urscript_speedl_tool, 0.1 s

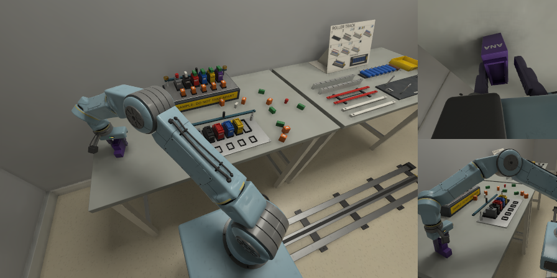R -420 572 449, 0 100 0, 99 0 14, 43. Base. Head -20 50. Camera 615, 0 77 64, 100 0 0

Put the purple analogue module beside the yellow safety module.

speedl(in_tool([0.000, -0.002, -0.007, 0.00, 0.00, 0.00]), a=5)
rq_move(244)
set_base([0.000, 0.000, 0.00])
set_head([0.00, 0.00])
